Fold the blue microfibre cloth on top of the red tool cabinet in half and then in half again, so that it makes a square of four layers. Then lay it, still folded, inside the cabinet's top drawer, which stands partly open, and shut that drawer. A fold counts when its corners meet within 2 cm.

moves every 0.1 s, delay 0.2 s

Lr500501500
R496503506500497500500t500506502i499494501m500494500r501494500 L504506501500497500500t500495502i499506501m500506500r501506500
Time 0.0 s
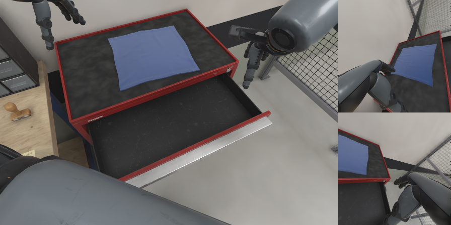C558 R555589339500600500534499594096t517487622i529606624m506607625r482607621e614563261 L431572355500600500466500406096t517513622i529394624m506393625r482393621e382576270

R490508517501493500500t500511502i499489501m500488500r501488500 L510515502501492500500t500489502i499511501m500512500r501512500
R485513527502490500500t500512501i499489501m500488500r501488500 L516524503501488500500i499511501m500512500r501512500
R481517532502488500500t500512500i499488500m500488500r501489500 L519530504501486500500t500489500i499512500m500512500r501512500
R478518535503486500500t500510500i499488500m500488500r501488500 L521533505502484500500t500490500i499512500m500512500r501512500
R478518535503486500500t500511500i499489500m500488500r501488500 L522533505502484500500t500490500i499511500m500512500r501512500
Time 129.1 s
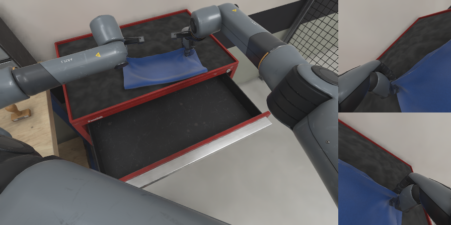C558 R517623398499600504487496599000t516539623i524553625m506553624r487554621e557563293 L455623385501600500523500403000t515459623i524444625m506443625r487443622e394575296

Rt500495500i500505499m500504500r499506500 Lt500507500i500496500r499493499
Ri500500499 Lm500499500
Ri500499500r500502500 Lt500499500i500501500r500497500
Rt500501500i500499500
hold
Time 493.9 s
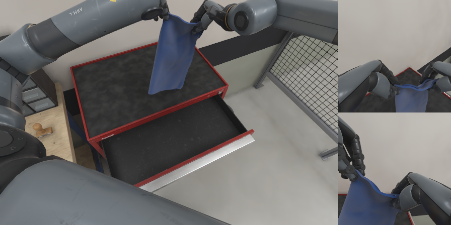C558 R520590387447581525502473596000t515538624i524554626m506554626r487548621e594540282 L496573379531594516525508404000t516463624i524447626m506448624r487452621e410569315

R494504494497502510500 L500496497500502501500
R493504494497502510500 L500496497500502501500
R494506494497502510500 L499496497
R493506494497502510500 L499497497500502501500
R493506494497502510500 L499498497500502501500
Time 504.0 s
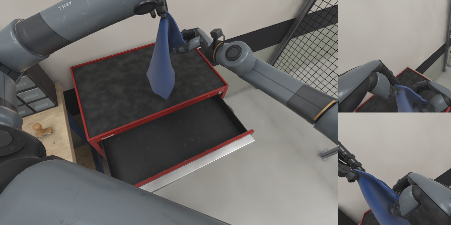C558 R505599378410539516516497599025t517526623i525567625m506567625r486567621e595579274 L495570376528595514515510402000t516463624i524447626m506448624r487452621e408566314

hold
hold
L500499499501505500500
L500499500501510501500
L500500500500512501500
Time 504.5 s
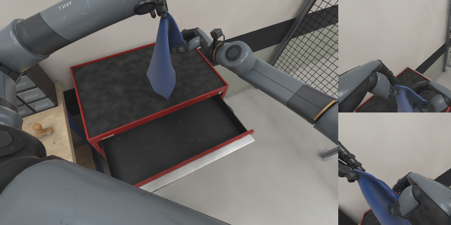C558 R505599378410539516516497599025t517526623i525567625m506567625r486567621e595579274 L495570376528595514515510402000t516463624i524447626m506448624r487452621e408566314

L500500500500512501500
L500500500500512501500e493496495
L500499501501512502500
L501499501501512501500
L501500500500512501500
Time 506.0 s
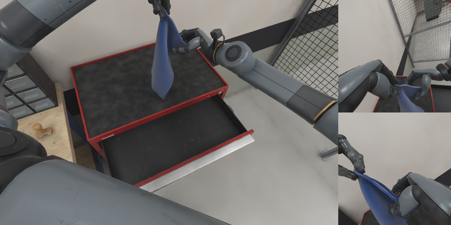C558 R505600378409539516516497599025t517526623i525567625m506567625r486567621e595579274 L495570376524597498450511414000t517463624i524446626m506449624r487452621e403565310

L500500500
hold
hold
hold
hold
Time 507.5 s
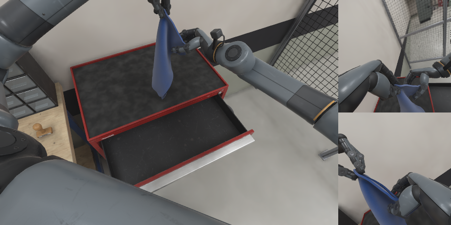C558 R505600378409539516516497599025t517526623i525567625m506567625r486567621e595579274 L495570376523597497445510417000t517463624i524446626m506449624r487452621e403565310

hold
hold
hold
hold
hold
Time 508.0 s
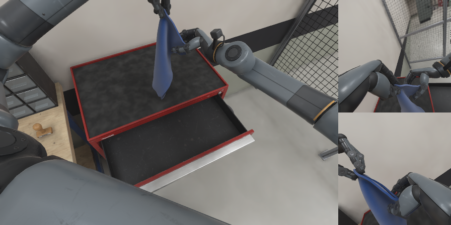C558 R505600378410539516516497599025t517526623i525567625m506567625r486567621e595579274 L495570376523597497445510417000t517463624i524446626m506449624r487452621e403565310

hold
hold
hold
hold
hold
hold
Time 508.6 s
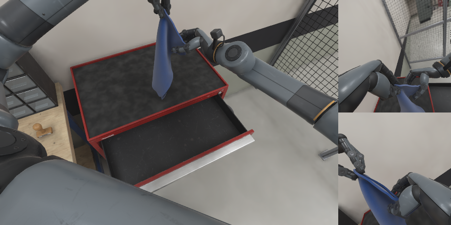C558 R505600378410539516516497599025t517526623i525567625m506567625r486567621e595579274 L495570376523597497445510417000t517463624i524446626m506449624r487452621e403565310

hold
hold
hold
hold
hold
hold
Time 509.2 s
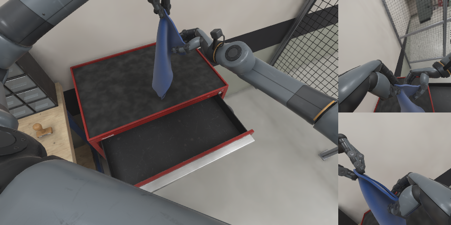C558 R505600378410539516516497599025t517526623i525567625m506567625r486567621e595579274 L495570376523597497445510417000t517463624i524446626m506449624r487452621e403565310

hold
hold
hold
hold
hold
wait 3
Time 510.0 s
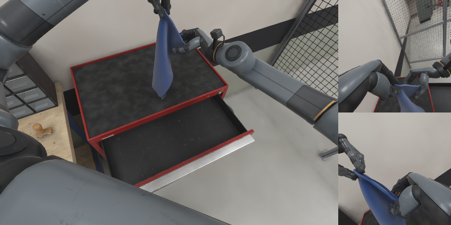C558 R505600378410539516516497599025t517526623i525567625m506567625r486567621e595579274 L495570376523597497445510417000t517463624i524446626m506449624r487452621e403565310

hold
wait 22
R501499498500503500500i500501500m500501500r500501500
R502498495500506500500
R500497493500507500500r500501500
R504497494500507500500
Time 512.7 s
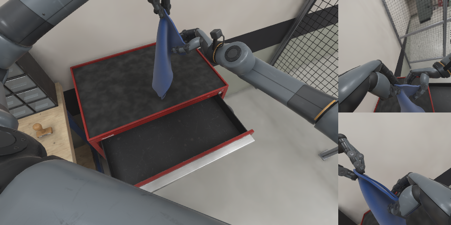C558 R505600378410539517518497598025t517526623i525567625m506567625r486567621e596577274 L495570376523597497445510417000t517463624i524446626m506449624r487452621e403565310

R506497495500507500500
R508498495499508499500e491444510 Le500501500
R508498496499508499500e489456507
R508498496500508499500
R505499494500508500500
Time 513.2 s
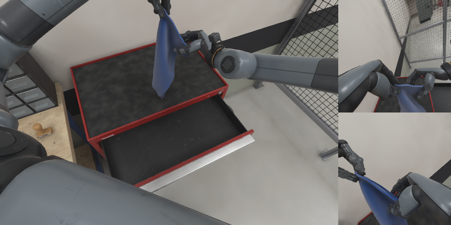C558 R508598375413539530531497595026t517526623i525568625m506568625r486568621e597546280 L495570376523597497445510417000t517463624i524446626m506449624r487452621e403565310

R505499494500508500500
R505499495500508499500
R504498496500507499500
R502499497500504500500
R501500498500502500500
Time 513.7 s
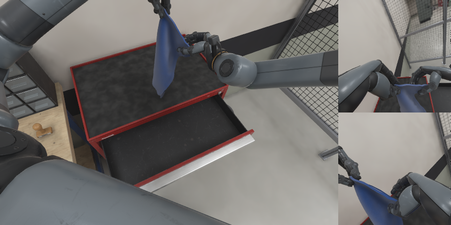C558 R511597373419539543545497589026t517526623i525568625m506568625r486568621e594534281 L495570376523597497445510417000t517463624i524446626m506449624r487452621e403565310

hold
R500500500
hold
hold
hold
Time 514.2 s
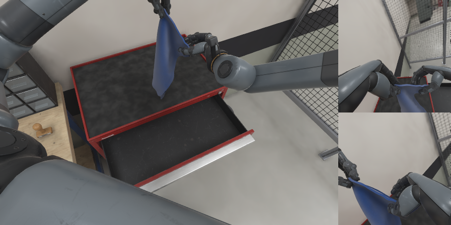C558 R512596372421540546549497587026t517526623i525568625m506568625r486568621e593532281 L495570376523597497445510417000t517463624i524446626m506449624r487452621e403565310

hold
hold
hold
hold
hold
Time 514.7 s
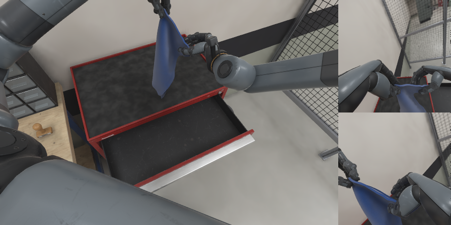C558 R512596373421540546549497587026t517526623i525568625m506568625r486568621e593532281 L495570376523597497445510417000t517463624i524446626m506449624r487452621e403565310

hold
hold
hold
hold
hold
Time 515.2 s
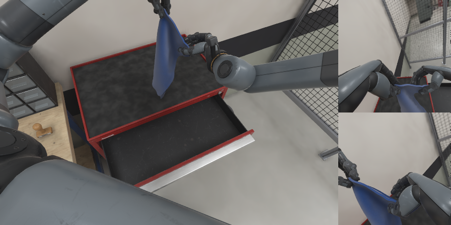C558 R512596373421540546549497587026t517526623i525568625m506568625r486568621e593532281 L495570376523597497445510417000t517463624i524446626m506449624r487452621e403565310

hold
hold
hold
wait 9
L500500499500495499500
L500500499500490499500
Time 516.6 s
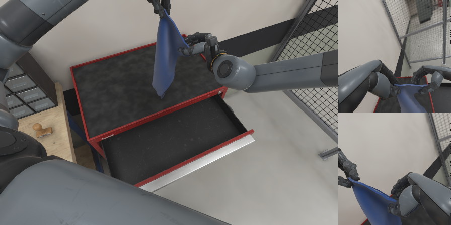C558 R512596373421540546549497587026t517526623i525568625m506568625r486568621e593532281 L495570376523597497445510417000t517463624i524446626m506449624r487452621e403565310

L500500499500489499500
L500499499500489499500
L499499499500489499500
L499499499500489499500
L500500499500489499500
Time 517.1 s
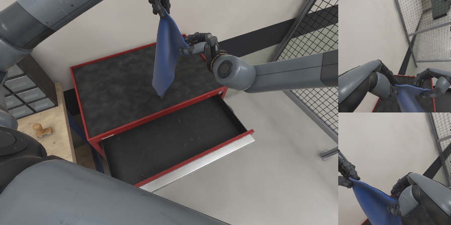C558 R512596373421540546549497587026t517526623i525568625m506568625r486568621e593532282 L495570376525597501461511409000t517463624i524446626m506449624r487452621e403565310

L500500499500489499500
L500500499500488499500
L500500499500488499500
L500500499500489499500e503497503
L500499499500489499500
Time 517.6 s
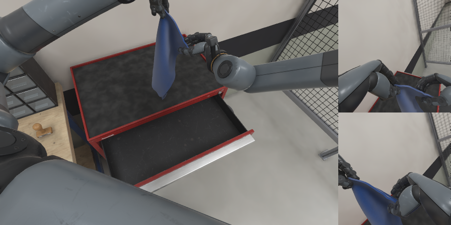C558 R512596373421540546549497587026t517526623i525568625m506568625r486568621e593532281 L495570376527596506482511402000t517463624i524446626m506448624r487452621e403565310

L500500499500489499500
L500500499500489499500
L500500499500489499500
L500499499499488499500
L500499499499488499500
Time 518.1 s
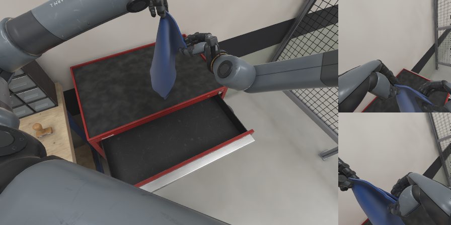C558 R512596373421540546549497587026t517526623i525568625m506568625r486568621e593532281 L495570376527596512503511401000t516463624i524446626m506448624r487452621e405565312

L500500500500490499500m500507497
L500500500500494499500
hold
hold
L500500499
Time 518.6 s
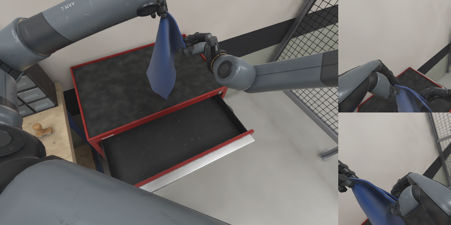C558 R512597373421540546549497587026t517526623i525568625m506568625r486568621e593532281 L494570376527595516520510403000t516463624i524446626m506447624r487452621e408566314

hold
hold
hold
hold
hold
hold
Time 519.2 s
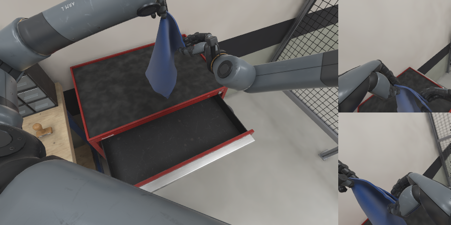C558 R512597373421540546549497587026t517526623i525568625m506568625r486568621e593532281 L495570376527595516520510403000t516463624i524446626m506447624r487452621e409566314

hold
hold
hold
hold
hold
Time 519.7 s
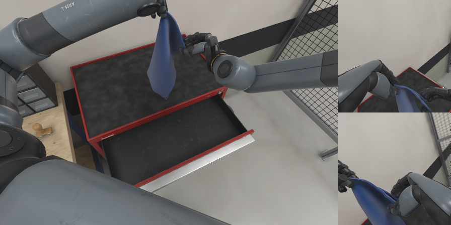C558 R512597373421540546549497587026t517526623i525568625m506568625r486568621e593532281 L495570376527595515520510403000t516463624i524446626m506447624r487452621e409566314

hold
hold
hold
hold
hold
